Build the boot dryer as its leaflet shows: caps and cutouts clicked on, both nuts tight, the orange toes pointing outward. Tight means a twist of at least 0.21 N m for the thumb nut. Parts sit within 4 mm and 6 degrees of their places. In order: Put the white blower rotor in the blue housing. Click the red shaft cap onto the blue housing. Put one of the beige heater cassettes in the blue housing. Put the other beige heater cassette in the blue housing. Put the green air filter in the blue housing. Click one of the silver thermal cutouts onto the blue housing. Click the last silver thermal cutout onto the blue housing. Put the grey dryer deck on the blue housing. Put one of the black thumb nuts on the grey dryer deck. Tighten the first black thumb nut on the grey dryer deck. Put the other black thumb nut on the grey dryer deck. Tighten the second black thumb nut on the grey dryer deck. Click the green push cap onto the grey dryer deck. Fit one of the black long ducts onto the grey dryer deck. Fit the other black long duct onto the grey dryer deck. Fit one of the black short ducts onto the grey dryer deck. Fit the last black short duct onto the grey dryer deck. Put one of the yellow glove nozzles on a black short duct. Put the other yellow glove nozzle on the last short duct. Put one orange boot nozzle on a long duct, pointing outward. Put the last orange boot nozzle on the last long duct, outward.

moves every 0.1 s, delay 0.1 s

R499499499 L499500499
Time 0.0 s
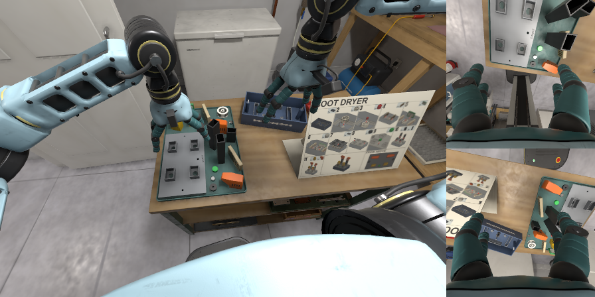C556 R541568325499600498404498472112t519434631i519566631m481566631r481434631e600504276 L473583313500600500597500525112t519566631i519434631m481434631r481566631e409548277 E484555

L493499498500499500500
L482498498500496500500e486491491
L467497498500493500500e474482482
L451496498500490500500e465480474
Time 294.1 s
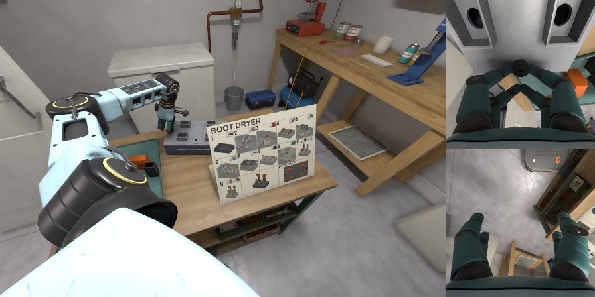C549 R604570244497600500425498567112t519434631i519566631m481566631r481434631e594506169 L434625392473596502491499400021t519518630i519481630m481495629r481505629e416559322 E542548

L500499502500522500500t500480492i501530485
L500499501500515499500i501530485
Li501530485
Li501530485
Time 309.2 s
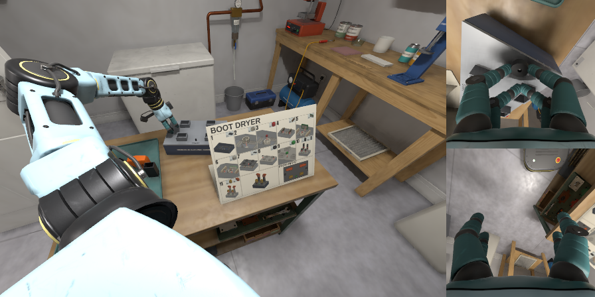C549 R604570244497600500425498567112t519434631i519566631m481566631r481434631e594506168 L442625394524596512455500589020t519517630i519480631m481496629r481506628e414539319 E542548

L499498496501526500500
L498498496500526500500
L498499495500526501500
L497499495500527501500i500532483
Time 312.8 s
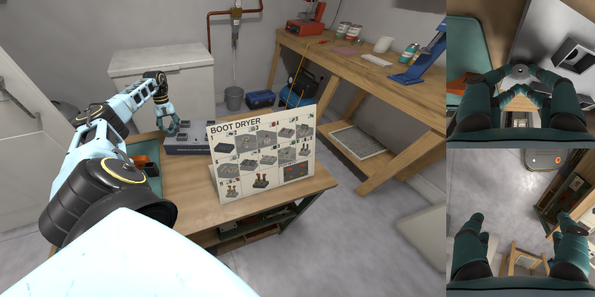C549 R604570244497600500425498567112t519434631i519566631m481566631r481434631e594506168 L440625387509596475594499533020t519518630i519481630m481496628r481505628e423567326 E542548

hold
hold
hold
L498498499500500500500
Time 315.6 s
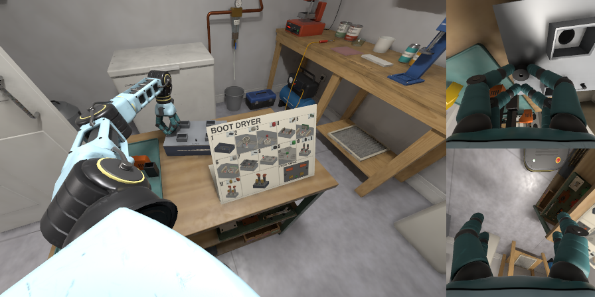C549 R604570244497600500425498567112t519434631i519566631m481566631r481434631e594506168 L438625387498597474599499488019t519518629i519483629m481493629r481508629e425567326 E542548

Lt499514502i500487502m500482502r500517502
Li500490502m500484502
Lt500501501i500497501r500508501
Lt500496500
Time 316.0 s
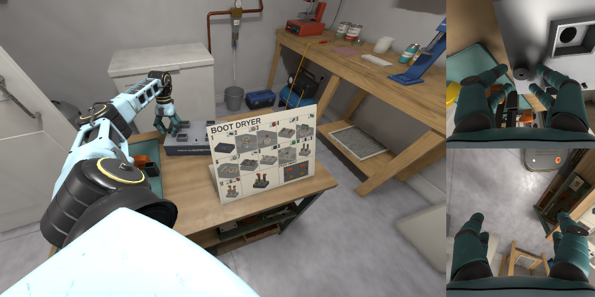C549 R604570244497600500425498567112t519434631i519566631m481566631r481434631e594506168 L438625387498596474599499488044t518531631i519472631m481476631r481524631e425568327 E542548

Lm500498500
Lt500497500
Lm500499500r500501500
L500498496500498500500
L500498494500496500500
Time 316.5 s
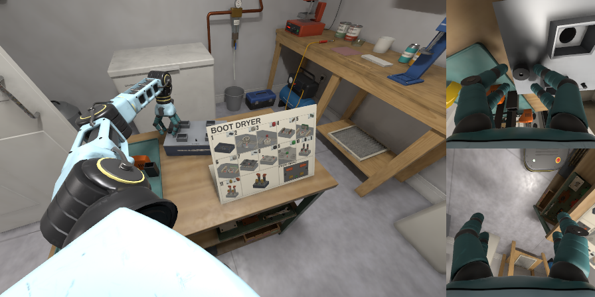C549 R604570244497600500425498567112t519434631i519566631m481566631r481434631e594506168 L438625387498596474599499488038t518527631i519472631m481473631r481526631e425568327 E542548

L500498492500494500500
L501497492500494500500
L501498494500495500500t500501500
hold
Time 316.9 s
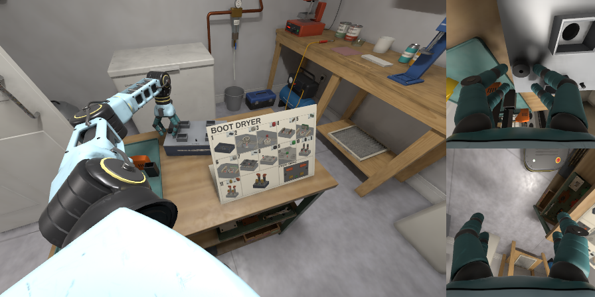C549 R604570244497600500425498567112t519434631i519566631m481566631r481434631e594506168 L438625385499596473600499494038t518526631i519472631m481473631r481527631e423566325 E542548

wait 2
L500499498
hold
Lt500496500i500504500m500504500r500496500
Lt500493499i500511498m500510498r500490498
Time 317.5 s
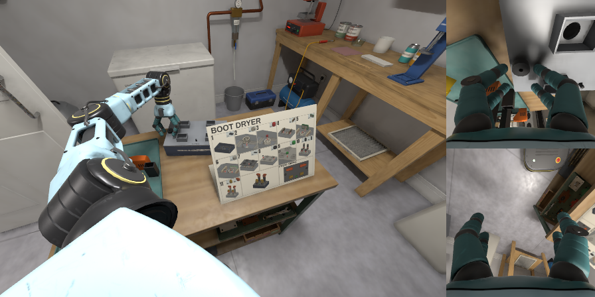C549 R604570244497600500425498567112t519434631i519566631m481566631r481434631e594506168 L438625385500596473600499496038t518527631i519473631m481473631r481527631e422566325 E542548

L501499498t500495500i500505500m500504500r500496500
Lt500495500i500505500m500505500r500496500
Lt500496501i500504501m500503501r500497501
Lt500495500m500504500
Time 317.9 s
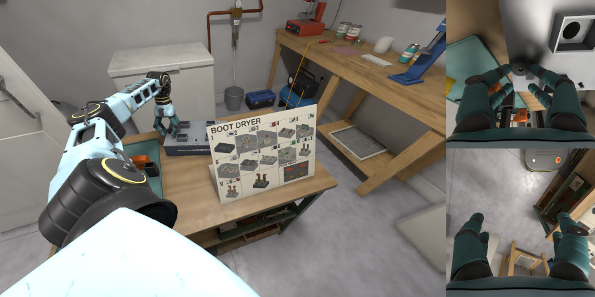C549 R604570244497600500425498567112t519434631i519566631m481566631r481434631e594506168 L438625385500596473600499496026t518521631i519479631m481480631r481521631e422566325 E542548

L500499498t500500499i500499500m500504500r500496500
Lt500501499i500499499m500505500r500495500
Lr500495500
Lm500504500r500496500
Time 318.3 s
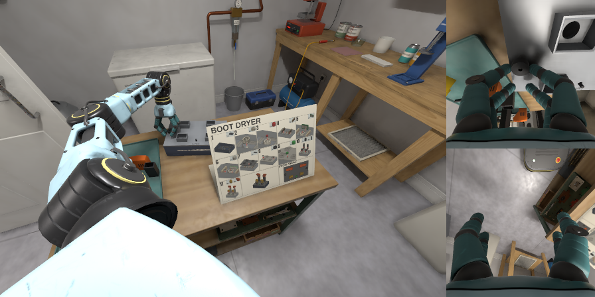C549 R604570244497600500425498567112t519434631i519566631m481566631r481434631e594506168 L438625385500596473600499496026t518521631i519478631m481484631r481516631e422566325 E542548

Lm500505500r500495500
Lm500505500r500495500
Lm500505500
Lm500505500r500495500
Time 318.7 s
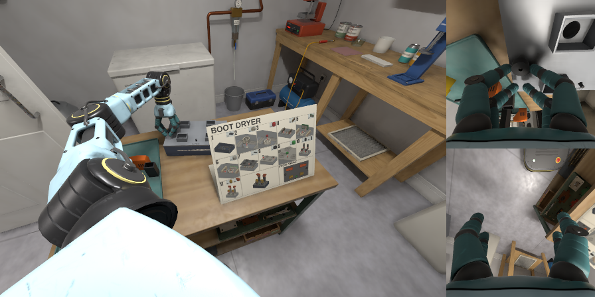C549 R604570244497600500425498567112t519434631i519566631m481566631r481434631e594506168 L438625385500596473600499496026t518521631i519478631m481489631r481511631e422566325 E542548

Lm500505500r500495500
Lm500505500r500495500
L500500498t500494498i500510497m500509496r500491496
L500501498t500482493i500528488m500525484r500475484
L500503498t500472486i500540476m500536470r500464470
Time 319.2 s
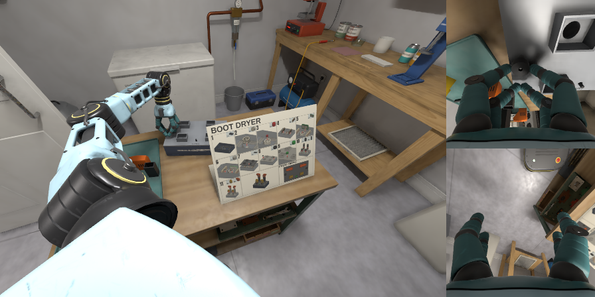C549 R604570244497600500425498567112t519434631i519566631m481566631r481434631e594506168 L438625385500596473600499496025t518520631i519479631m481494631r481507631e422566325 E542548

L500503498t500472485i500541474m500537468r500463468
L500504498t500473486r500463469
L500504499
L500504499t500474487
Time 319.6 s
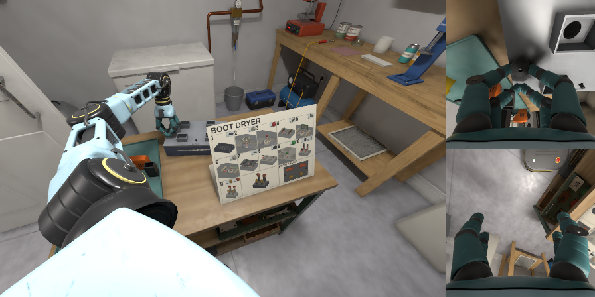C549 R604570244497600500425498567112t519434631i519566631m481566631r481434631e594506169 L438625385500596474600499496020t518517629i519481630m481496630r481505630e422566325 E542548

hold
hold
L500505499
hold
L500506499
L500507499
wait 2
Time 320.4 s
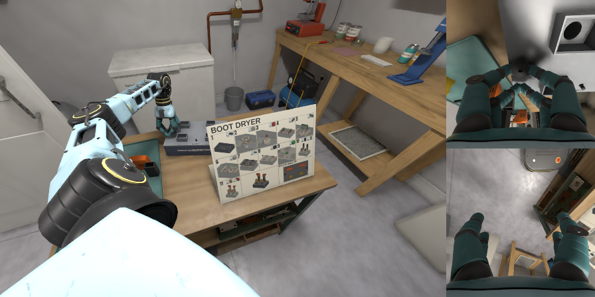C548 R604570244497600500425498567112t519434631i519566631m481566631r481434631e594506169 L438626385500597474600499496020t518517629i519481630m481496630r481505630e422566326 E542548

hold
L499505499
L500503499
L500501499
L500500499
L500500499499503500500
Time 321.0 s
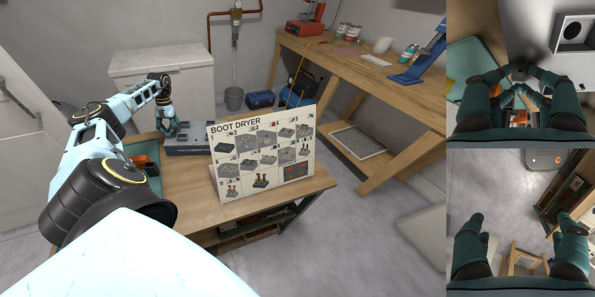C548 R604570244497600500425498567112t519434631i519566631m481566631r481434631e594506169 L438625385499597474600500496020t518517629i519481630m481496630r481505630e422566326 E542548

L499500499499507500500
L499500499499510500500
L499500499500511499500
L499500499500511499500
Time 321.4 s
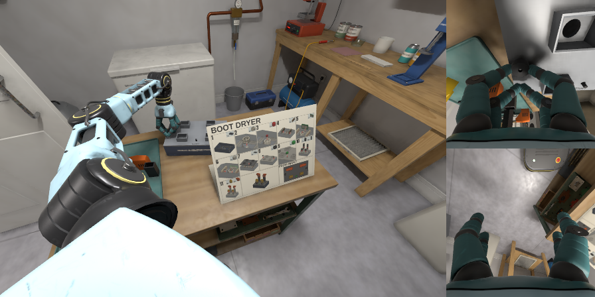C549 R604570244497600500425498567112t519434631i519566631m481566631r481434631e594506169 L438625385498596474600500492020t518517629i519481630m481496630r481505630e422566325 E542548

L498501499500512500500
L498501499500512500500
L498501499500512500500
hold
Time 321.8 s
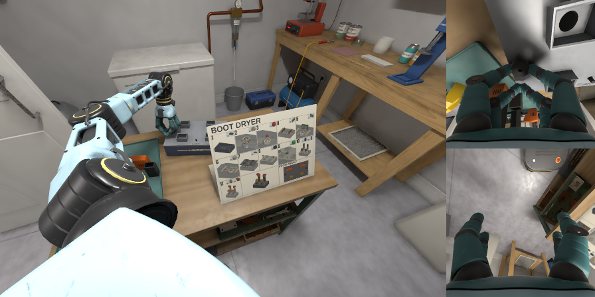C549 R604570244497600500425498567112t519434631i519566631m481566631r481434631e594506169 L438625385495596474598500479020t519517629i519481630m481496630r481505630e422566325 E542548

hold
hold
hold
L500500500t500480492i500533482m500530479r500471479
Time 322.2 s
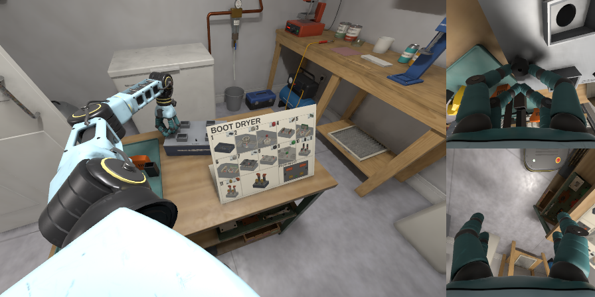C549 R604570244497600500425498567112t519434631i519566631m481566631r481434631e594506169 L437625385493596474596499473020t519517629i519481630m481496630r481505630e422566326 E542548

Lt500493498i500512496m500511494r500489494
Lt501501500i500498500m500499500r500501500
Lt500503500i500496500m500497500r500503500
Lt500505500i500495500m500495500r500505500
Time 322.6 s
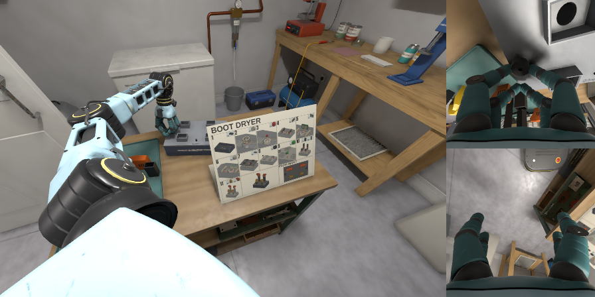C549 R604570244497600500425498567112t519434631i519566631m481566631r481434631e594506169 L437625385493596474596499472022t519519630i519480630m481494630r481506630e422566326 E542548

Lt500511501i500491500m500482500r500517500
Lt500512501i500491500r500517500
L500499498t500512501i500497500m500485500
Lt500509501i500502500
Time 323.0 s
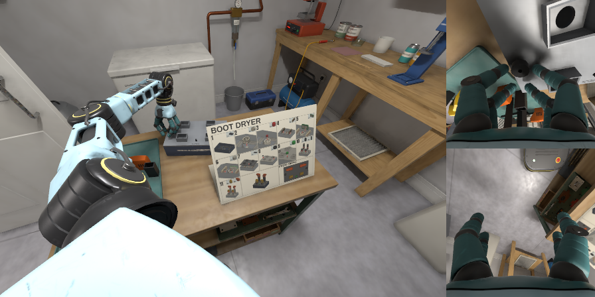C549 R604570244498600500425498567112t519434631i519566631m481566631r481434631e594506168 L437625385493596474596499472039t519527630i519472630m481482631r481518631e422566325 E542548

Lt500506501r500503500
Lt500504501
Lt500502501
Lt500501501i500500501
Lt500499500
hold
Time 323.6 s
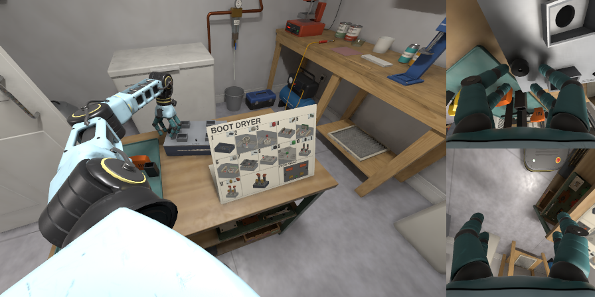C549 R604570244497600500425498567112t519434631i519566631m481566631r481434631e594506169 L437625385494596474596499472045t519535631i519474631m481474631r481525631e422566325 E542548

Lt500498500
Lt500497500
Lt500497500
Lt500496500r500501501
hold
Lt500497500
Lt500497500
L499499499
L499492499
L500484498
L501473493t500498500
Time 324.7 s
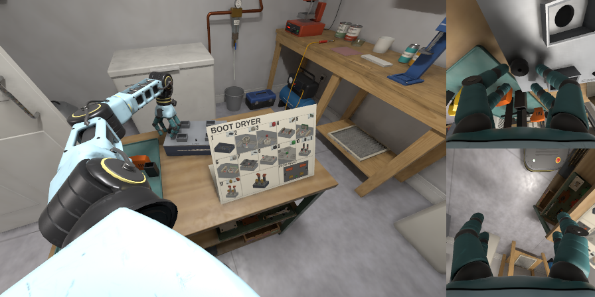C549 R604570244497600500425498567112t519434631i519566631m481566631r481434631e594506169 L437625385494596474596499472040t519530631i519474631m481474631r481526631e422566325 E542548

L502465486500499500500t500496500
L503462476500497500500
L506464467500496500500
L507465459500494500500
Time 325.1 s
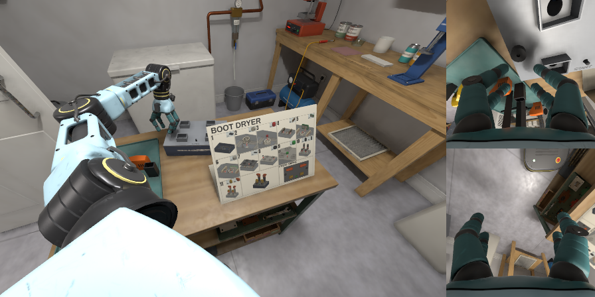C549 R604570244497600500425498567112t519434631i519566631m481566631r481434631e594506168 L438616382493597475596499473037t519527631i519474631m481474631r481526631e418560323 E542548

L508466454499494500500
L508469451498494500500
L509473451498495499500
L508481457
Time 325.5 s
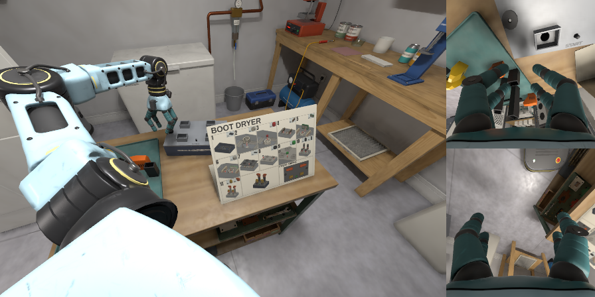C549 R604570244498600500425498567112t519434631i519566631m481566631r481434631e594506169 L440606370494597475598501478036t519526631i519474631m481474631r481526631e411539316 E542548

L506488466
L504494478
hold
hold
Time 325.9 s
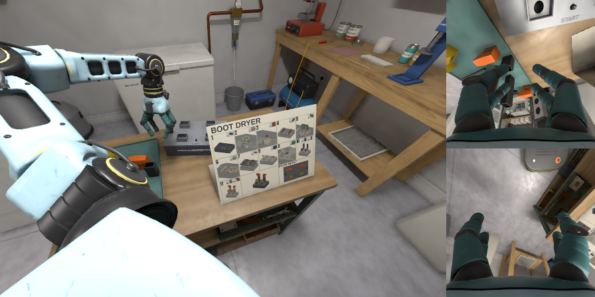C549 R604570244497600500425498567112t519434631i519566631m481566631r481434631e594506169 L442601359495597474598500481036t519526631i519474631m481474631r481526631e409528309 E542548

hold
hold
hold
B498500500
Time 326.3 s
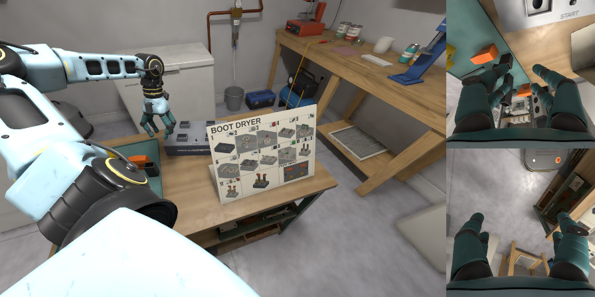C549 R604570244497600500425498567112t519434631i519566631m481566631r481434631e594506169 L443601357495596474598499481036t519526631i519474631m481474631r481526631e408528308 E542548

B490501500
L499499498 B478502500
B465504500
B454505500
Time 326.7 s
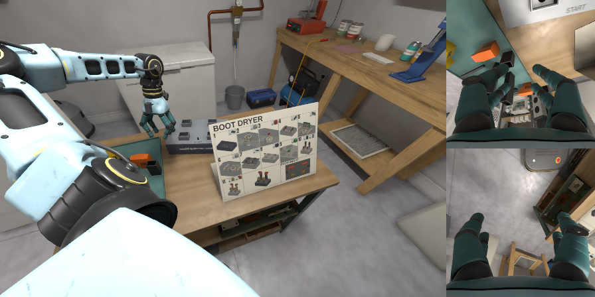C549 R604570244497600499425498566112t519434631i519566631m481566631r481434631e594506168 L442601357495596473598500481036t519526631i519474631m481474631r481526631e408527307 E542548

B445506499
B439507499
B434507499
B432507500
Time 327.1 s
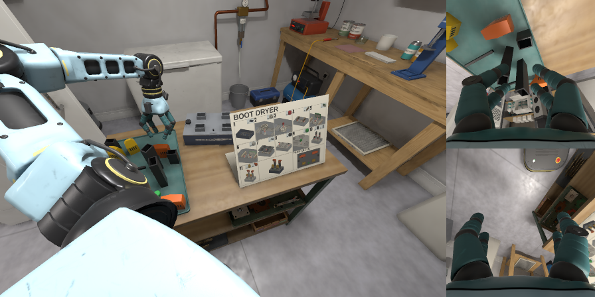C549 R604570244498600500425498567112t519434631i519566631m481566631r481434631e597506171 L442600357496596474598499481036t519526631i519474631m481474631r481526631e411527310 E542548

B433507500
B437507500
B443506500
B452505500
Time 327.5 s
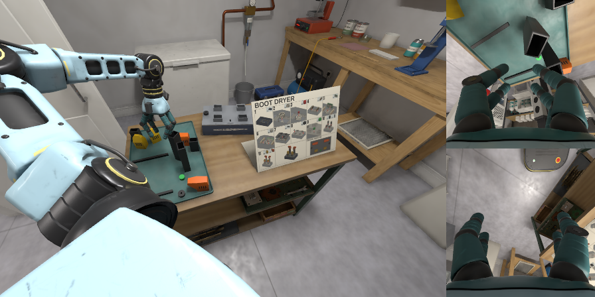C548 R604570244498600500425498567112t519434631i519566631m481566631r481434631e597506171 L443600358496596474598499481036t519526631i519474631m481474631r481526631e411528311 E542548

B462504499
B473503499
B485502500
hold
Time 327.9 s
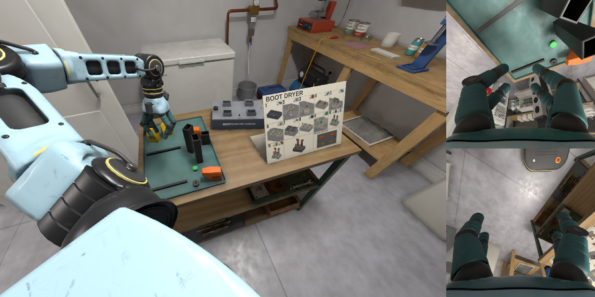C548 R605570245498600500425498567112t519434631i519566631m481566631r481434631e596506170 L443601358496596474598499481036t519526631i519474631m481474631r481526631e410528310 E542548

hold
hold
hold
hold
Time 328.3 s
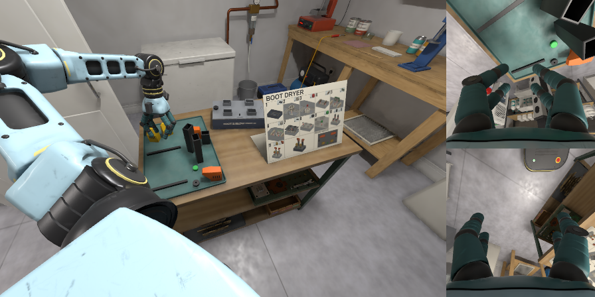C549 R604570244497600500425498567112t519434631i519566631m481566631r481434631e594506168 L443601357495596473598499481036t519526631i519474631m481474631r481526631e408528308 E542548

L499499496t500499500i500501500m500501501r500499500
L504500492500501500500
L511502486500502500500
L518504474500503500500
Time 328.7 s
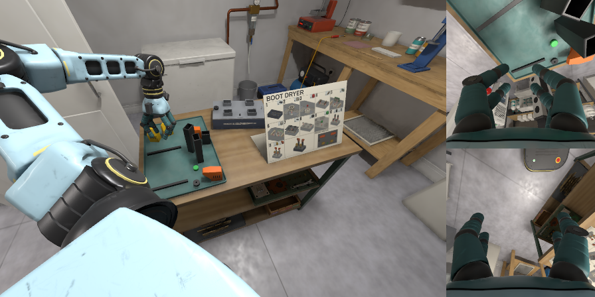C549 R604570244498600500425498567112t519434631i519566631m481566631r481434631e594506169 L443601357495596474598499480035t519525631i519474631m481475631r481526631e409528308 E542548

L524505464500504500500
L527506457501504499500
L529507456500504499500
L530511458500504499500
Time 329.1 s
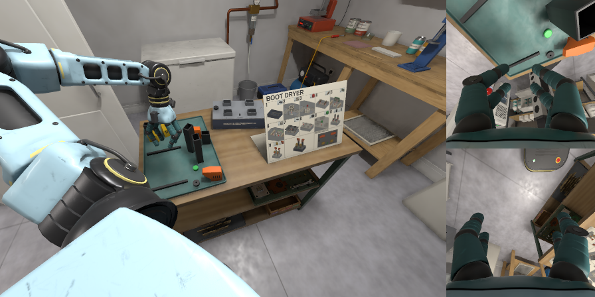C549 R604570244498600500425498567112t519434631i519566631m481566631r481434631e594506169 L450603346494597475597500476034t519525631i519475631m481475632r481525631e408525305 E542548

L532516461
L533523465
L533527468
L533531471
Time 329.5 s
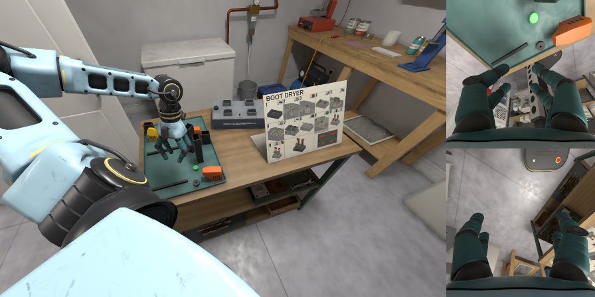C549 R604570244497600500425498567112t519434631i519566631m481566631r481434631e594506169 L460608335493597475596500473034t519525631i519475631m481475632r481525631e408525305 E542548

L531533473
L527537478
L520539485
L514536492
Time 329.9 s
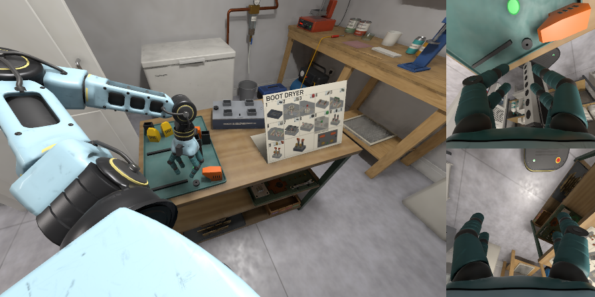C549 R604570244497600500425498567112t519434631i519566631m481566631r481434631e594506169 L469619327493596474596500473034t519525631i519475631m481475632r481525631e410532312 E542548

L508530497
L504519499
hold
hold
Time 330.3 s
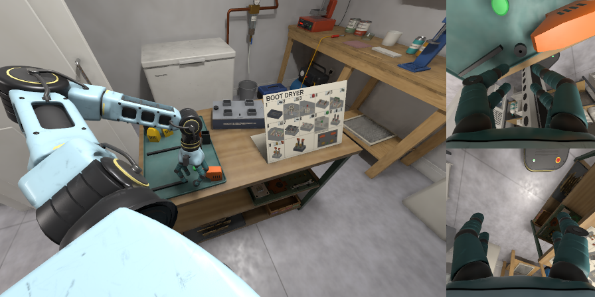C549 R604570244497600500425498567112t519434631i519566631m481566631r481434631e594506169 L472628326494596474596499474034t519525631i519475631m481475632r481525631e411541317 E542548

hold
hold
L500504499
L500509498
L500514498
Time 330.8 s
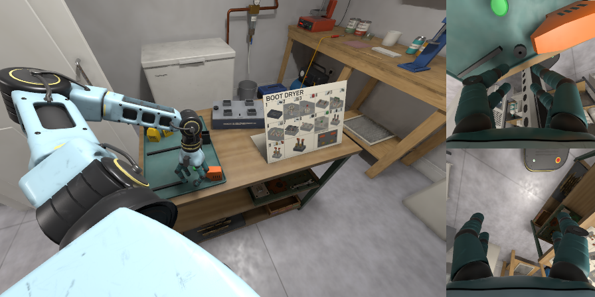C549 R604570244497600500425498567112t519434631i519566631m481566631r481434631e594506169 L472629326494596474596499474034t519525631i519475631m481475632r481525631e411542317 E542548

L500517498
L499519498
L499520498
L499518499
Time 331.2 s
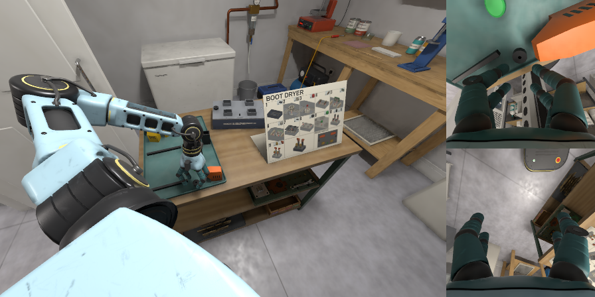C549 R604570244497600500425498567112t519434631i519566631m481566631r481434631e594506169 L473634326494596474596499474034t519525631i519475631m481475632r481525631e412546318 E542548

L500513499
L500508499
hold
hold
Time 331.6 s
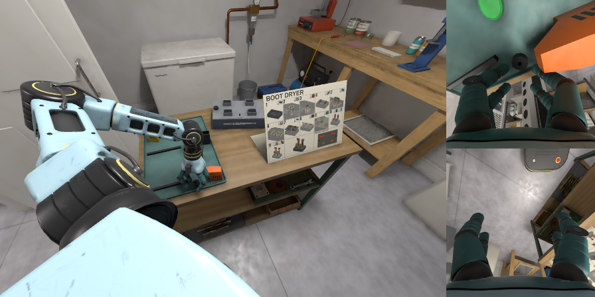C549 R604570244497600500425498567112t519434631i519566631m481566631r481434631e594506169 L472639326494596474596499474034t519525631i519475631m481475632r481525631e412549319 E542548

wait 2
L499503500
L499506500
L499508500
L500507500
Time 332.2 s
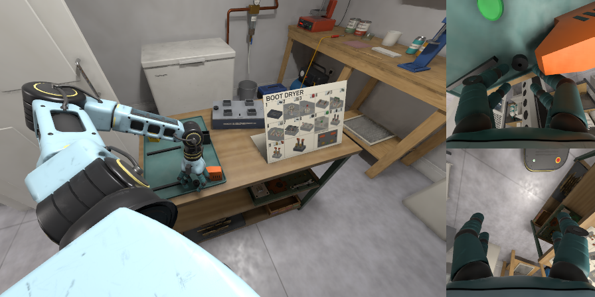C549 R604570244497600500425498567112t519434631i519566631m481566631r481434631e594506169 L472640326494596474596499474034t519525631i519475631m481475632r481525631e412550319 E542548

L500506500
L500504500
L500503500
hold
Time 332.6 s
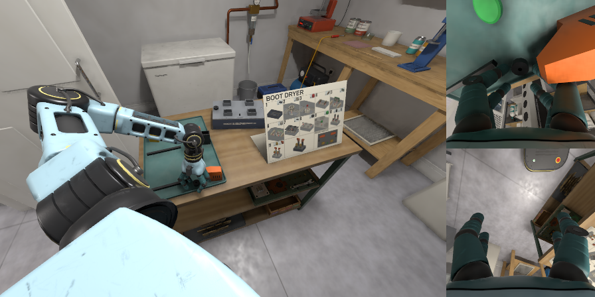C549 R604570244497600500425498567112t519434631i519566631m481566631r481434631e594506169 L472642326494596474596499474034t519525631i519475631m481475632r481525631e413552319 E542548

hold
hold
Lt500494500i500506500m500506500r500494500
hold
Lt500494500i500506500m500506500r500494500
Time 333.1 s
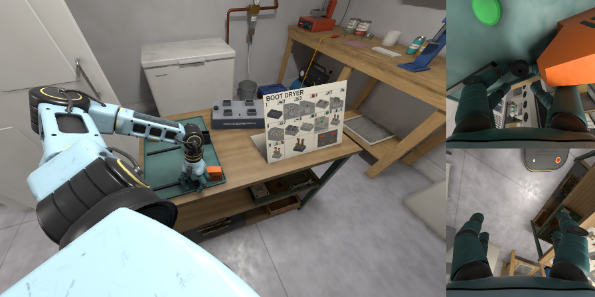C549 R604570244497600500425498567112t519434631i519566631m481566631r481434631e594506169 L472642326494596474596499474033t519524631i519475631m481476632r481524631e413552320 E542548

Lt500497499i500504499m500504499r500496499
Lt500495498i500508497m500508497r500493497
Lt500492497i500513496m500512496r500489496
Li500512496
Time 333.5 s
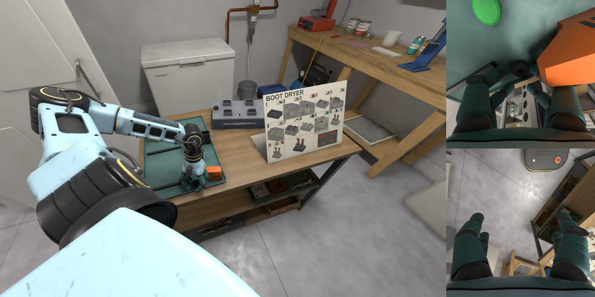C549 R604570244497600500425498567112t519434631i519566631m481566631r481434631e594506169 L472642326494596474596499474024t519520631i519479631m481482631r481518631e413552320 E542548

Lt500492498i500513496r500493498
hold
Li500512496
Lt500493498i500511496m500499500r500501500
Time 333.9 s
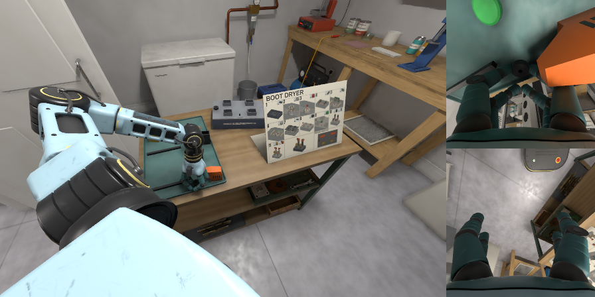C549 R604570244497600500425498567112t519434631i519566631m481566631r481434631e594506169 L472642326494596474596499474022t519519631i519480631m481492628r481509628e413552320 E542548

Lt500494498i500510497m500498501r500502501
Lt500495498i500508497m500497501r500503501
Lt500495499i500508498m500497501r500503501
Lm500497501
Lt500494498i500510497m500500499r500499500
Lt500493498i500511497m500502500
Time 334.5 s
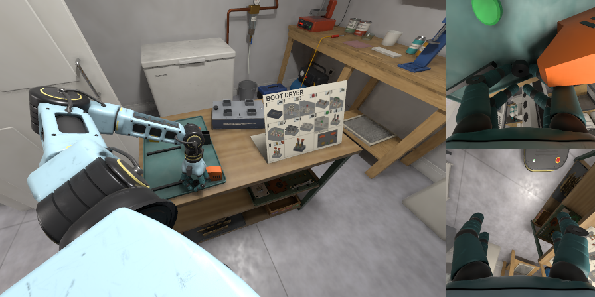C549 R604570244497600500425498567112t519434631i519566631m481566631r481434631e594506169 L472642326494596474596499474023t519519631i519480631m481489629r481511628e413552320 E542548

Lt500494498i500510497m500501500r500499500
L499497498
L499493498m500499500r500501500
L499488497t500495498i500509497
